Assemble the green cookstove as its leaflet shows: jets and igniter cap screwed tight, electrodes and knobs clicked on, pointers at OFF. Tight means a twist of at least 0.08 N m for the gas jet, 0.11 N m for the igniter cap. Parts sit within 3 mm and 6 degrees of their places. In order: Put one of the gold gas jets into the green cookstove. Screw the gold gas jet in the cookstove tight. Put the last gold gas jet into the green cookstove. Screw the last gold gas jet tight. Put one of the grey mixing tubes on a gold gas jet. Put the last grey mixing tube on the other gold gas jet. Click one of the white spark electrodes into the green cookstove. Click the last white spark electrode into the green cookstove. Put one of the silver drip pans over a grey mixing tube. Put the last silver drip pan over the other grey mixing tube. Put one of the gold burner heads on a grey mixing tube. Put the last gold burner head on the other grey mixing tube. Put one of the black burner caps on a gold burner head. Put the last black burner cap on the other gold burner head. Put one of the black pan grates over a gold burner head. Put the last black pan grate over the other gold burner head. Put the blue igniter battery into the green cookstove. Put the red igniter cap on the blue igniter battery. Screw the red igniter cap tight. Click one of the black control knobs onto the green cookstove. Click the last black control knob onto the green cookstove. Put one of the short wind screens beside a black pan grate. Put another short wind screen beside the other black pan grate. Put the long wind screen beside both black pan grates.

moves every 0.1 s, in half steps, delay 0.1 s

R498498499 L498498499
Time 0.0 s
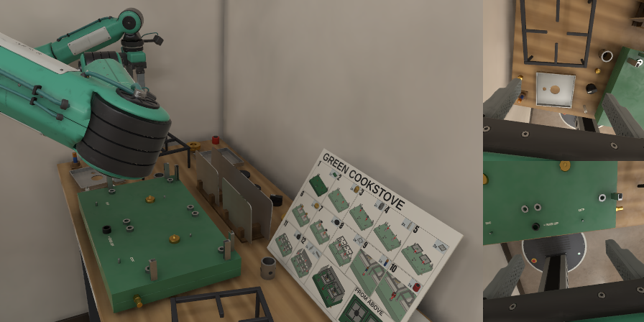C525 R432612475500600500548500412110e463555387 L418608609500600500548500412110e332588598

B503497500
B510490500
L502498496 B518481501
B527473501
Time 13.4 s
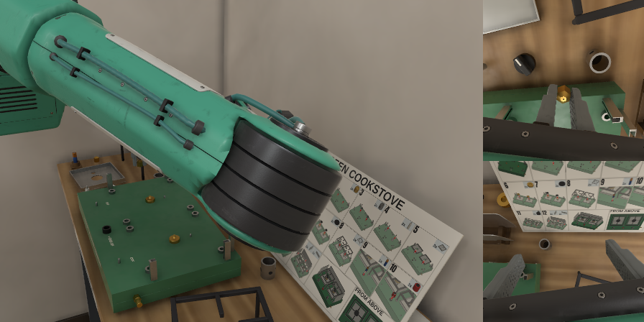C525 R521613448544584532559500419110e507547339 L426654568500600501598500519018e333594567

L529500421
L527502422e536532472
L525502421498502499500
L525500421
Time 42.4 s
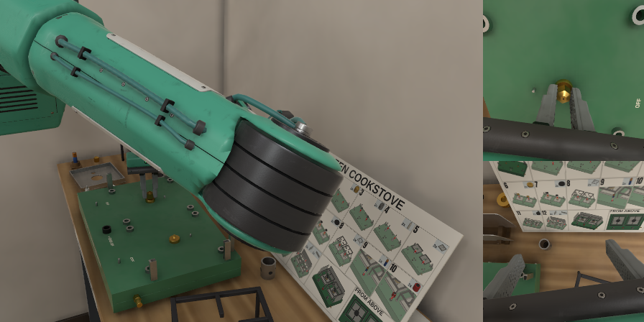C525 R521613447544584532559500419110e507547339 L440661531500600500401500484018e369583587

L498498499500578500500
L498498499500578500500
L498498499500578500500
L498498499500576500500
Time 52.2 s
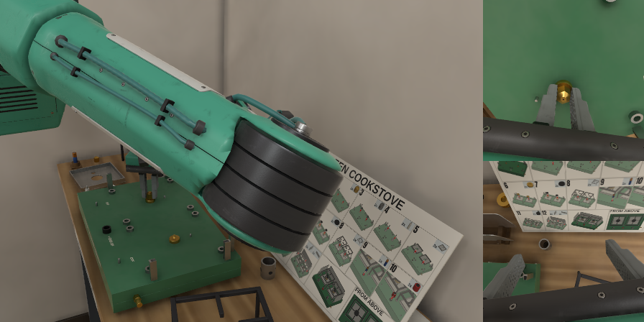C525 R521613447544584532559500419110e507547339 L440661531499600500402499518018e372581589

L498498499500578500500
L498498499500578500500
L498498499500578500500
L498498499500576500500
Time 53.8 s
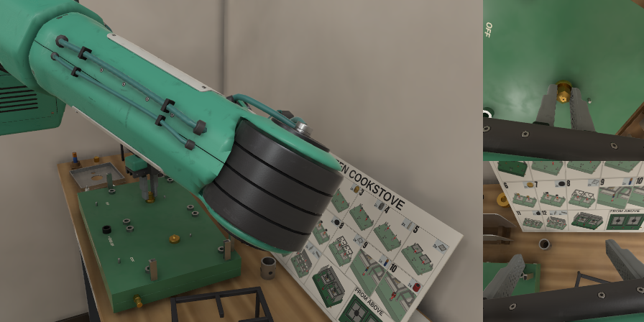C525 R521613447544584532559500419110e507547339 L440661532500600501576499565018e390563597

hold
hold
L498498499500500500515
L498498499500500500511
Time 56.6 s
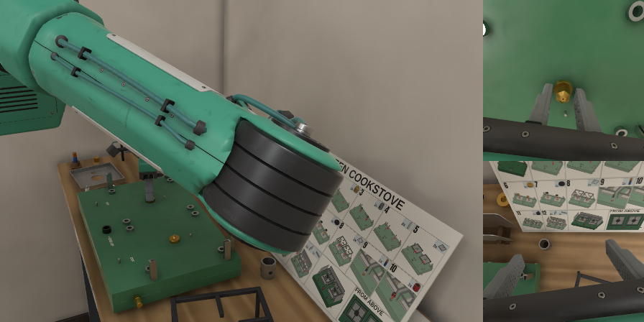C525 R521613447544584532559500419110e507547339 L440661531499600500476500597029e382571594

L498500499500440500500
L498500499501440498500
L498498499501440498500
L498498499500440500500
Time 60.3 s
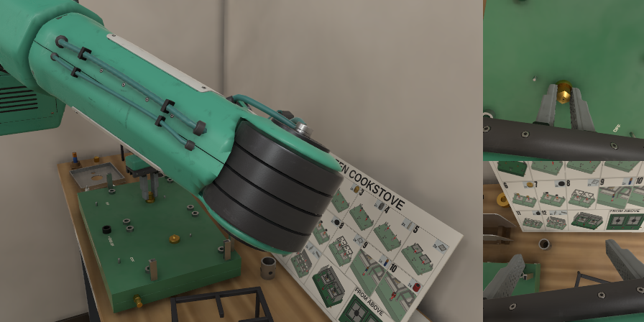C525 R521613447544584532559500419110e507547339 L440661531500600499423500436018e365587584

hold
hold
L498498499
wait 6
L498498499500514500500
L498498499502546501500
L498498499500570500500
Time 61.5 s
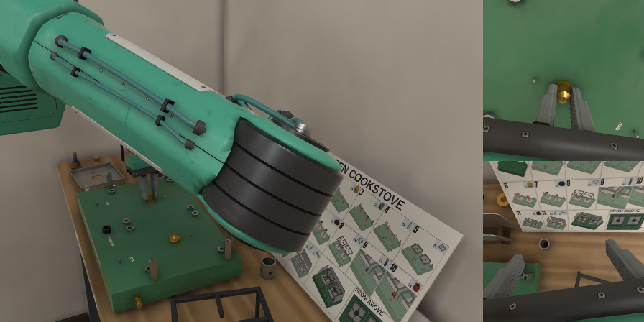C525 R521613447544584532559500419110e507547339 L440661531500600499418500443018e366587584

L498498499500578500500
L498498499500578500500
L498498499500578500500
L498498499500578500500
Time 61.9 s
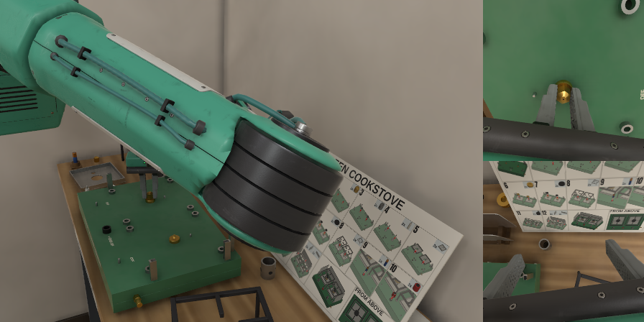C525 R521613447544584532559500419110e507547339 L440661531499600500400499499018e370583588

L497498501500578500500
L497498501500578500500
L497498501500576500500
L498498499500578500500
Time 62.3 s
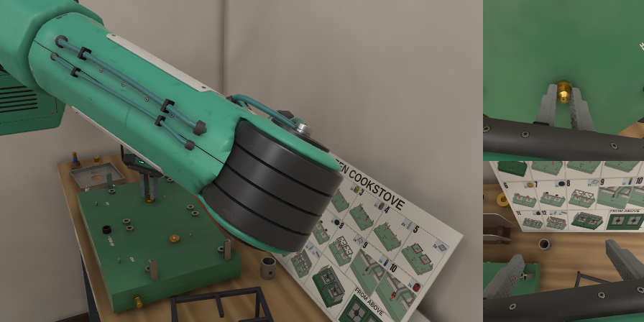C525 R521613447544584532559500419110e507547339 L440661531499600500417499555018e374578590

L498498499500578500500
L498498499500578500500
L498498499500578500500
L498498499500578500500
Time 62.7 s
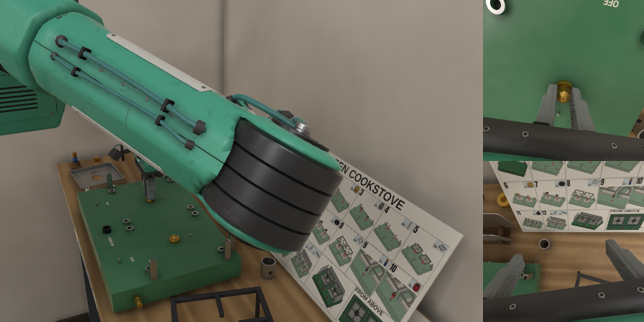C525 R521613447544584532559500419110e507547339 L440661531499600500462499592018e379574593

L498498499500578500500
L498498499500578500500
L498498499500578500500
L498498499500576500500
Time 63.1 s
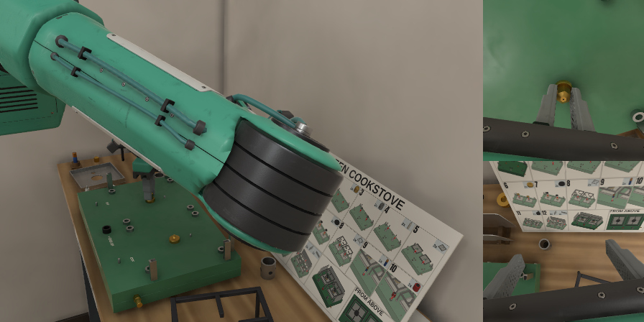C525 R521613447544584532559500419110e507547339 L440661531500600501521499598018e384569595

L498498499500574500500
L498498499500572500500
L498498499498564499500
L498498499500538500500
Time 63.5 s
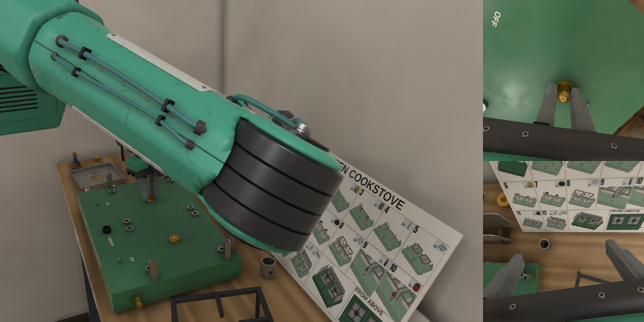C525 R521613447544584532559500419110e507547339 L440661531500600501570499572018e388565596

hold
hold
L498498499500500500515
L498498499500500500511
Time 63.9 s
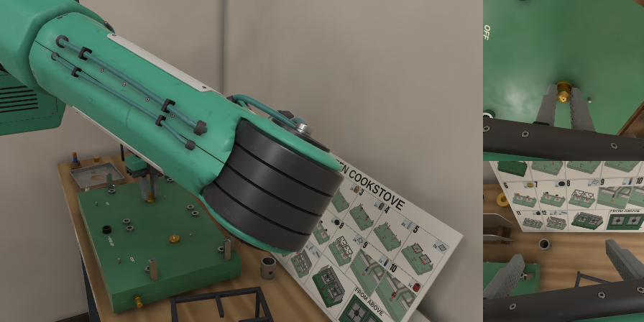C525 R521613447544584532559500419110e507547339 L440661532500600501577499564018e391562597

hold
hold
hold
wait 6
L498500499500494500500
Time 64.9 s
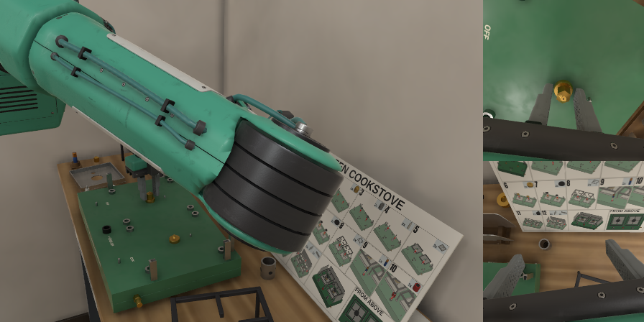C525 R521613447544584532559500419110e507547339 L440661531500600501577499564029e391562597

L498500499500472500500
L498498499500450500500
L496498500500440500500
L496500500500438500500
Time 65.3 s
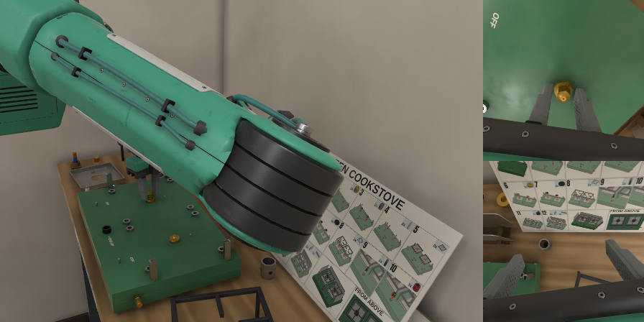C525 R521613447544584532559500419110e507547339 L440661531500600501562500578029e390564596

L497500501501440498500
L500498500501440498500
L498498499500440500500
L496500498500440500500
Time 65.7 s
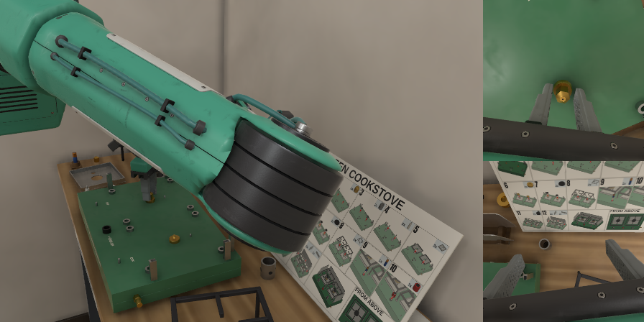C525 R521613447544584532559500419110e507547339 L440661532500600501520499598029e385568595

L498500499500440500500
L498498499500440500500
L498498499500440500500
L500500500500440500500
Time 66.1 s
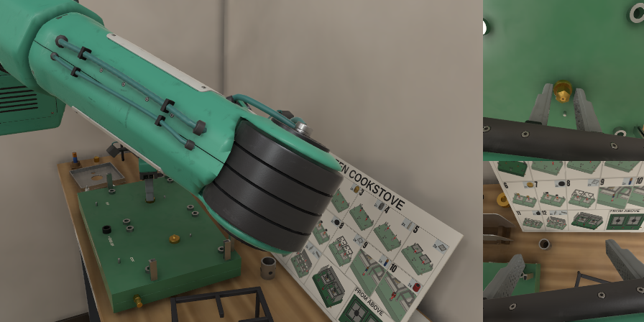C525 R521613447544584532559500419110e507547339 L440661531499600500474499597029e381571594

L500500500500440500500
L498498499500440500500
L498498499503440499500
L498500499503440499500
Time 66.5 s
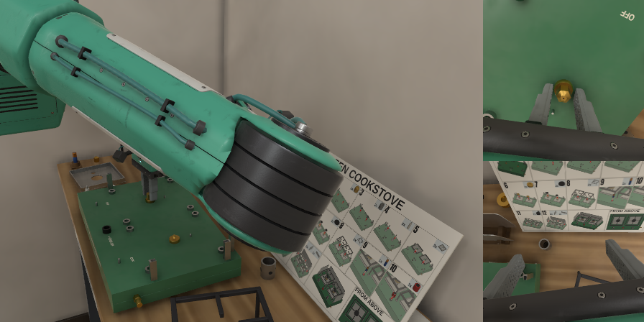C525 R521613447544584532559500419110e507547339 L440661531499600500433500574029e378575592

L497500497500440500500
L498498499500440500500
L498498499500440500500
L498500499500440500500
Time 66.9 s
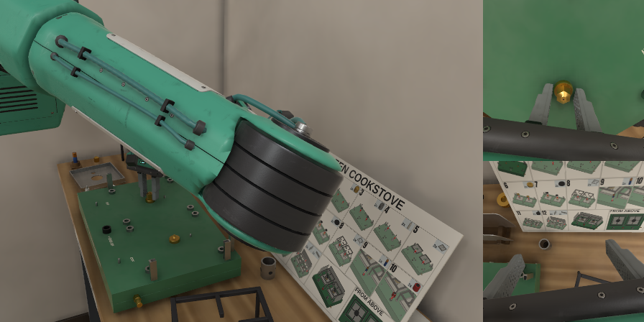C525 R521613447544584532559500419110e507547339 L440661531499600500407499537029e374579590

L498500499500440500500
L498498499500440500500
L498498499500440500500
L498498499501440498500
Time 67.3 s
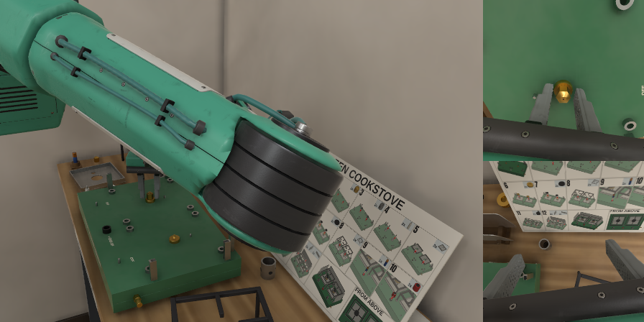C525 R521613447544584532559500419110e507547339 L440661531499600499400499491029e371582588

L498500499501442498500
L498500499500440500500
L497500501500446500500
L497498501500468500500
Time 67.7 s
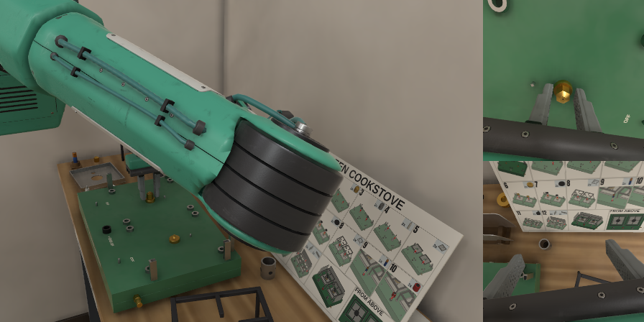C525 R521613447544584532559500419110e507547339 L440661531500600499415499447029e367586585

hold
hold
hold
hold
hold
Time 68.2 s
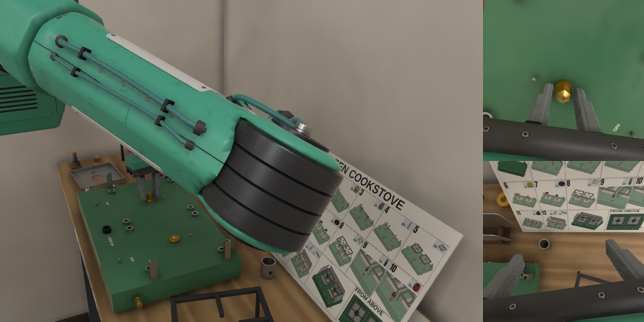C525 R521613447544584532559500419110e507547339 L440661531500600499423499436029e366587584

hold
L498500499500500500493
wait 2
L498498499500500500493
hold
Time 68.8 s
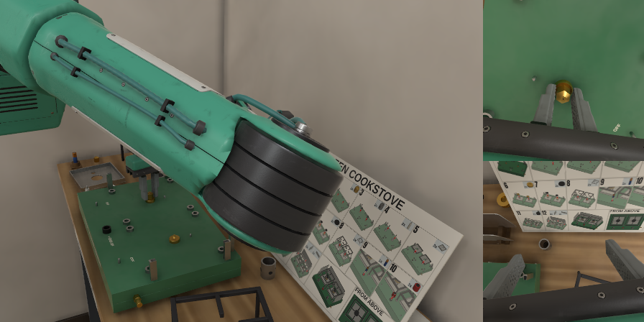C525 R521613447544584532559500419110e507547339 L440661531500600499423499436018e366587584

L498498499500500500493
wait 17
L498498499500508500500
L498498499500536500500
L498498499500564500500
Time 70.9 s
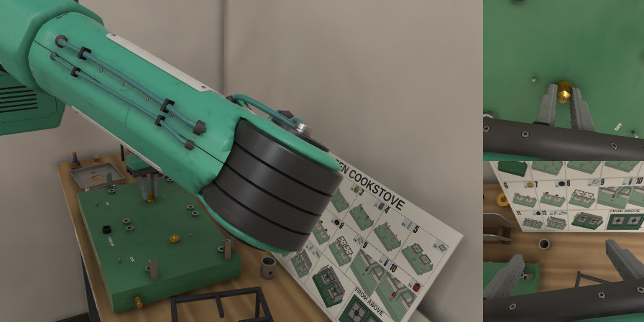C525 R521613447544584532559500419110e507547339 L440661531499600499419499441018e366587584

L498498499500576500500
L498498499500578500500
L498498499500580500504
L498498499500482500500
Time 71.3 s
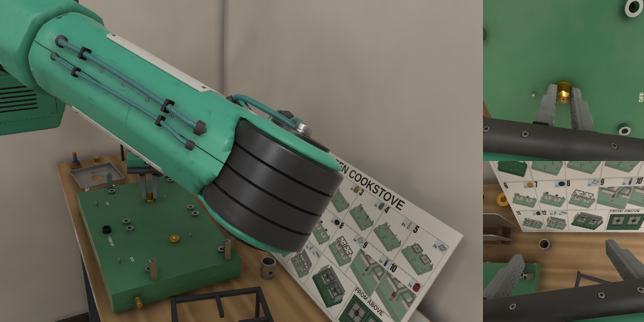C525 R521613447544584532559500419110e507547339 L440661531499600500400499494019e370583587

hold
hold
hold
L498498499500500500500
L498498499500500500515
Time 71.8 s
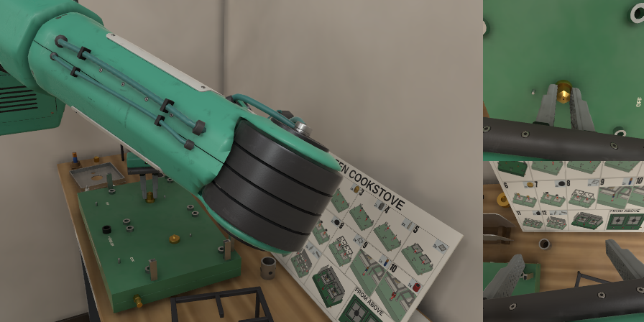C525 R521613447544584532559500419110e507547339 L440661531499600499402499480018e369583587

L498498499500500500511
hold
hold
hold
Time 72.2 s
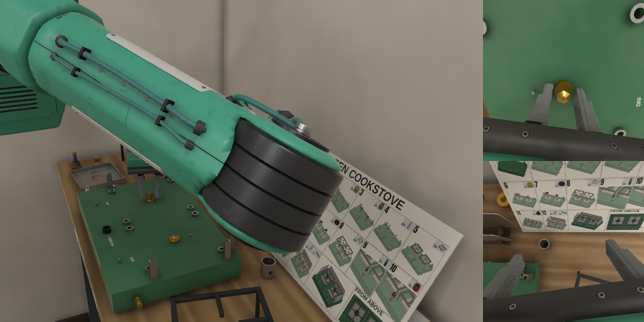C525 R521613447544584532559500419110e507547339 L440661531499600499402499480029e369583587

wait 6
L498500499500494500500
L498500499500472500500
L498498499500450500500
L497498501501440498500
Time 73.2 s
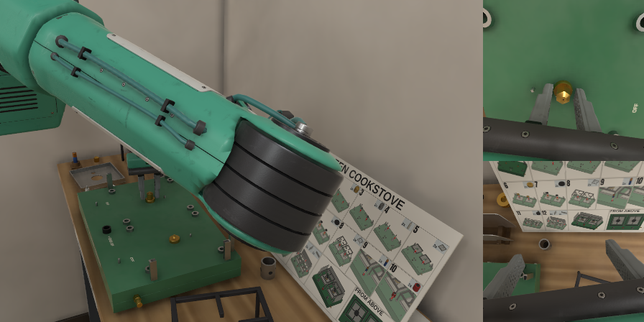C525 R521613447544584532559500419110e507547339 L440662531499600499406498466029e369584586

L497500501501438498500
L498498499500440500500
L498498499500440500500
L498500499500440500500
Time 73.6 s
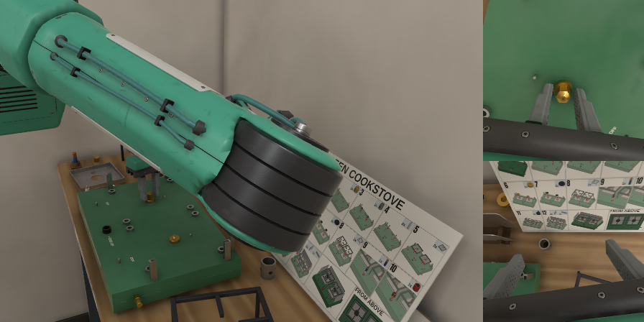C525 R521613447544584532559500419110e507547339 L440661531499600499432499427029e365588583

L498500499500440500500
L499498502500446500500
L497498501500468500500
L498500499
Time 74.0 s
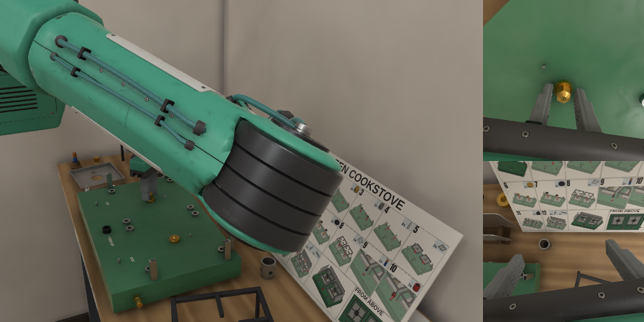C525 R521613447544584532559500419110e507547339 L440661531500600498468499405029e361592579

hold
hold
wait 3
L498498499500500500493
hold
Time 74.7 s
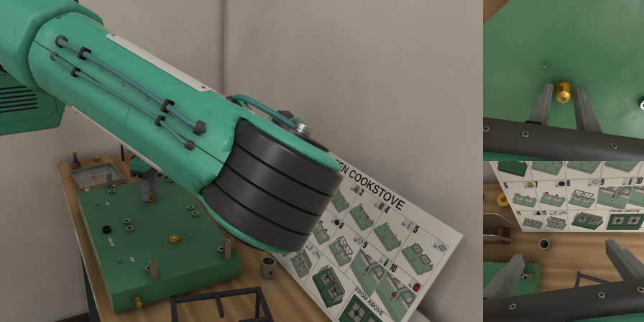C525 R521613447544584532559500419110e507547339 L440662531500600499469499405029e361592579

L498498499500500500493
L498498499500500500493
hold
L498498499501500498493
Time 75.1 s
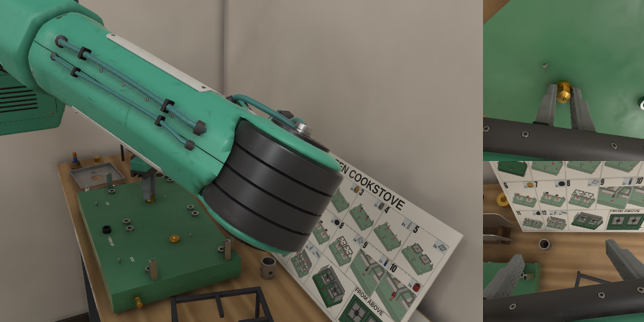C525 R521613447544584532559500419110e507547339 L440661531500600499469499405018e361592579

hold
L498498499500500500500
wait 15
L498498499500502500500
L498498499500510500500
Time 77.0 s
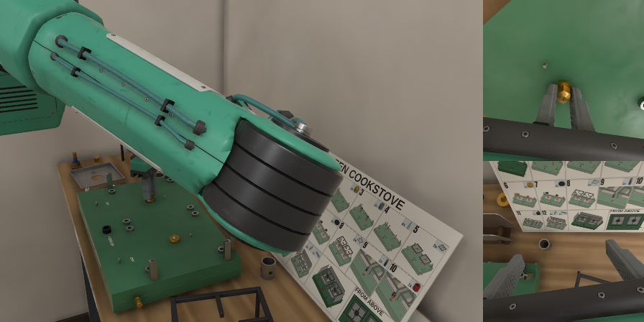C525 R521613447544584532559500419110e507547339 L440661531500600499469499405018e361592579

L498498499500518500500
L498498499500520500500
L498498499500516500500
L498498499500510500504
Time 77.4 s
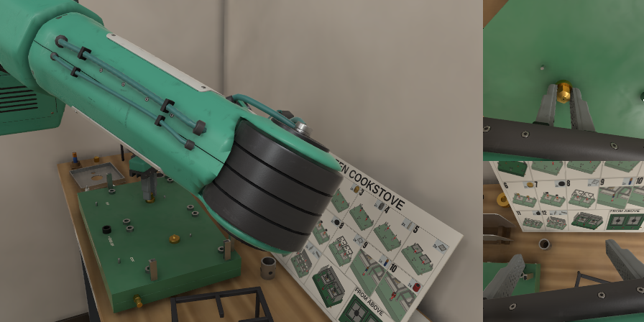C525 R521613447544584532559500419110e507547339 L440661531500600499459499409018e362591580

L498498499500508500500
L498498499498508499500
L498498499498508499500
L498498499500508500500
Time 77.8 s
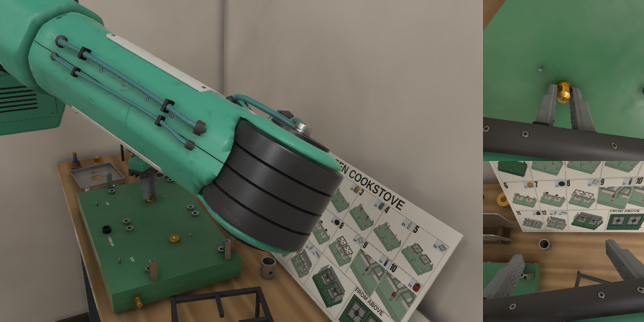C525 R521613447544584532559500419110e507547339 L440661531500600499453499412018e362591580

L498498499500506500500
L498498499500508500500
L498498499500500500500
hold
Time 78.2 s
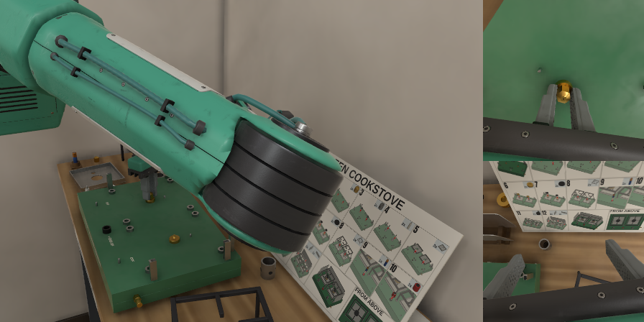C525 R521613447544584532559500419110e507547339 L440661531500600499448499414018e363590581

hold
hold
hold
L498498499500500500514
L498498499500500500511
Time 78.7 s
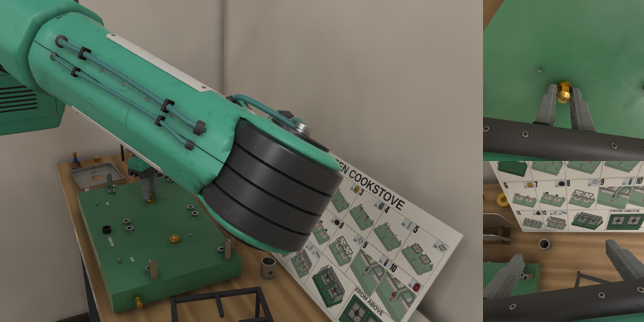C525 R521613447544584532559500419110e507547339 L440661531500600499450499414018e363590581

hold
hold
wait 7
L498500499500496500500
L498500499500484500500
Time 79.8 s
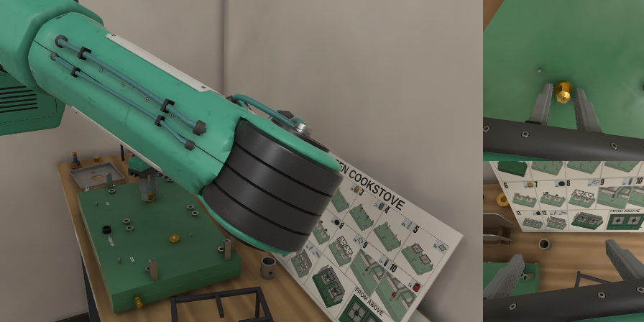C525 R521613447544584532559500419110e507547339 L440661531499600499450499413029e363590581

L497498501500470500500
L497498501500468500500
L498498499500480500500
hold
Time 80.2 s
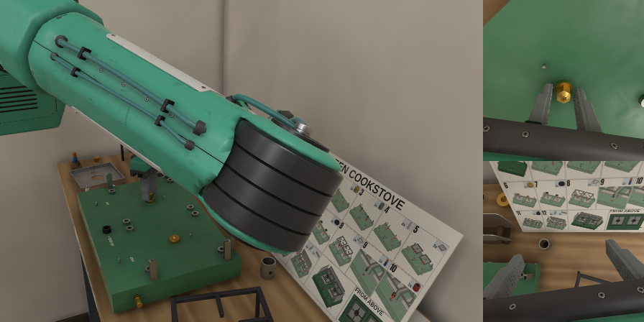C525 R521613447544584532559500419110e507547339 L440661531500600498468498405029e361592579

L498500499
hold
hold
L496498500
hold
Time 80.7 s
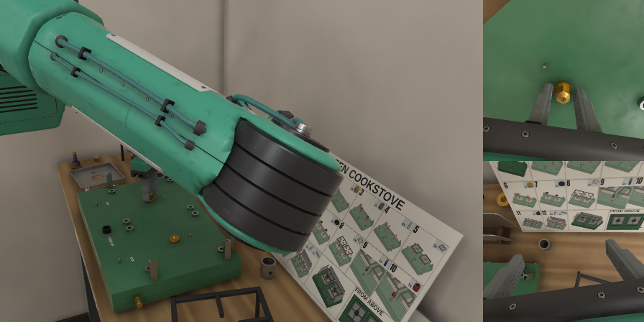C525 R521613447544584532559500419110e507547339 L440662531499600498469498405029e361592579

hold
L498498499501500498471
hold
L498500499500500500500
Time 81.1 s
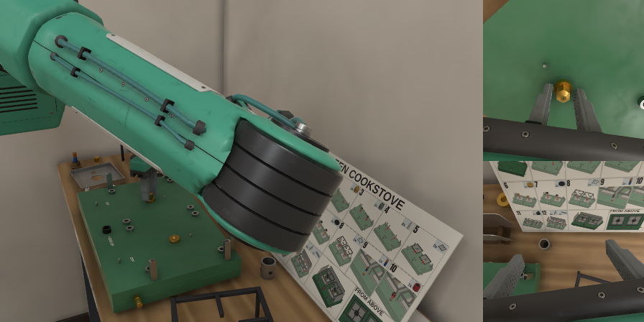C525 R521613447544584532559500419110e507547339 L440661531500600499469499405024e361592579

hold
hold
L498500499
hold
L498498499
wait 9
L498498499500502500500
L498498499500510500500
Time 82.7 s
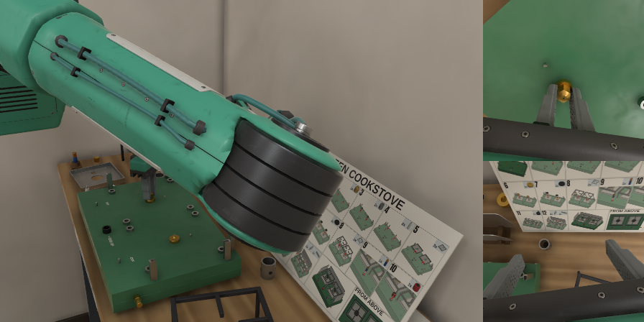C525 R521613447544584532559500419110e507547339 L440661531500600499469499405018e361592579

L498498499500518500500
L498498499500520500500
L498498499500516500500
L498498499500512500500
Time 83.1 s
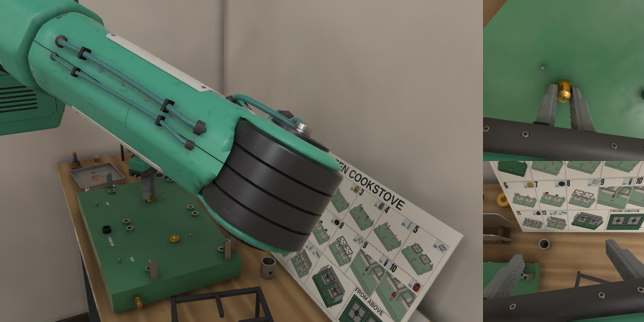C525 R521613447544584532559500419110e507547339 L440661531500600499458499409018e362591580

L498498499500508500500
L498498499498508499500
L498498499498508499500
L498498499500508500500
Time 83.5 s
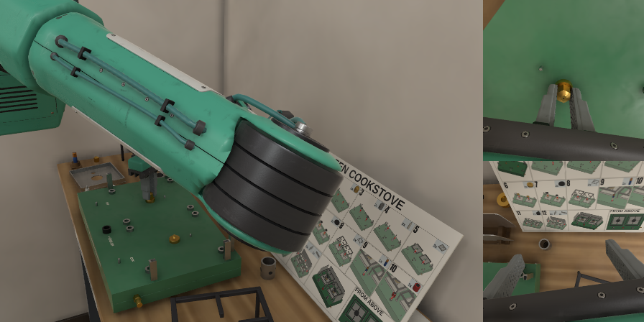C525 R521613447544584532559500419110e507547339 L440661531500600499452499412018e362591580

L498498499500508500500
L498498499500508500500
L498498499500508500500
L498498499500508500500
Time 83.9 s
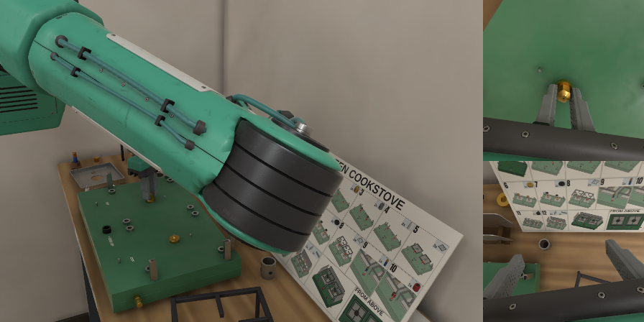C525 R521613447544584532559500419110e507547339 L440661531499600499448499415018e363590581

L498498499500508500500
L498498499500508500500
L498498499500508500500
L498498499500508500500
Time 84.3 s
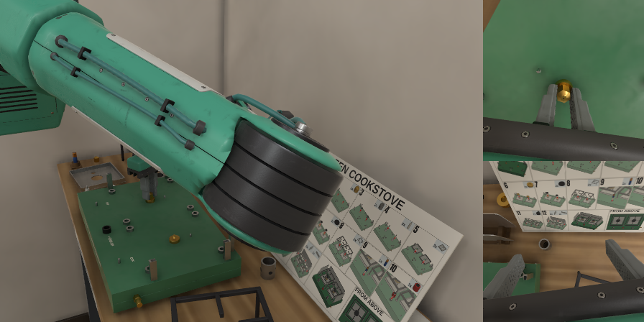C525 R521613447544584532559500419110e507547339 L440661531499600499443499418018e363590581

L498498499500508500500
L498498499498508499500
L498498499498508499500
L498498499500508500500
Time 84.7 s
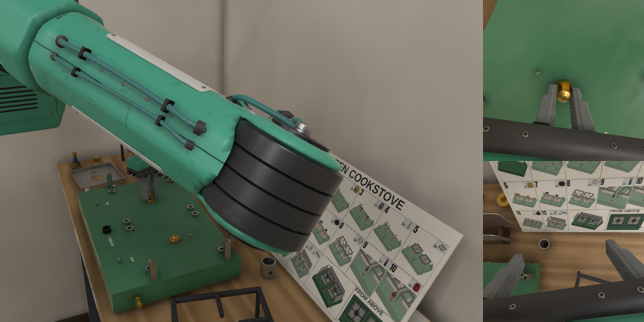C525 R521613447544584532559500419110e507547339 L440661531499600499439498421018e363589582

L498498499500508500500
L498498499500508500500
L498498499500508500500
L498498499500508500500
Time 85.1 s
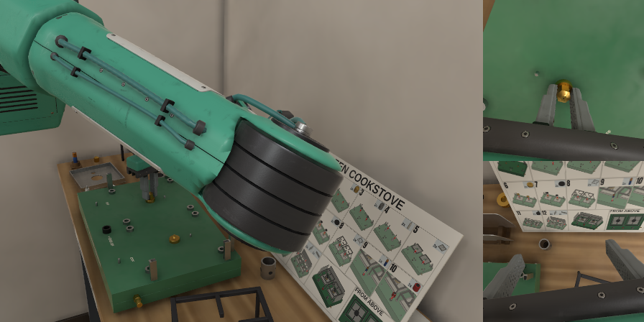C525 R521613447544584532559500419110e507547339 L440661531499600499435499424018e364589582

L498498499500508500500
L498498499500508500500
L498498499500508500500
L497498501500508500500
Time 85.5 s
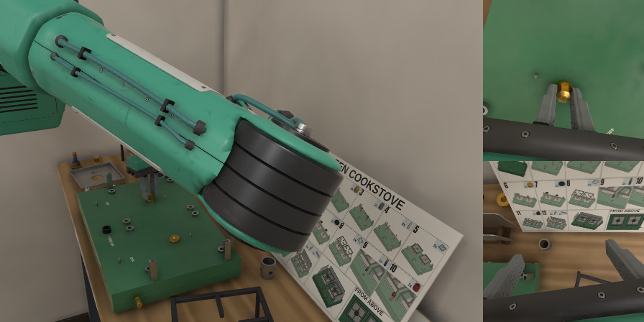C525 R521613447544584532559500419110e507547339 L440661531499600499431499428018e364589582

L497498501500508500500
L498498499500508500500
L498498499500508500500
L498498499500508500500
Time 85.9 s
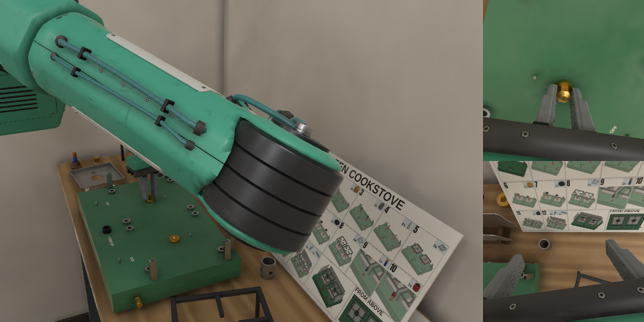C525 R521613447544584532559500419110e507547339 L440661531499600499427499432018e365588583

L498498499498508499500
L498498499498508499500
L498498499500508500500
L498498499500508500500
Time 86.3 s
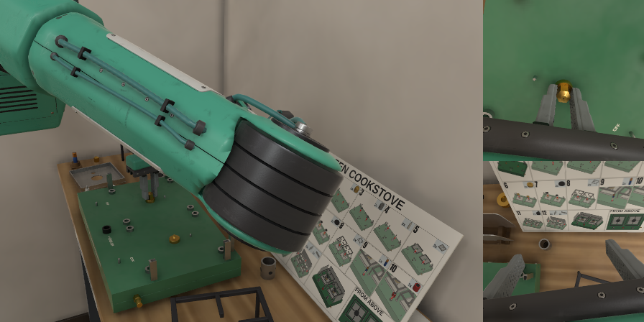C525 R521613447544584532559500419110e507547339 L440661531499600499423498436018e365588583

L498498499500508500500
L497498501500508500500
L497498501500514500500
L498498499501520498500
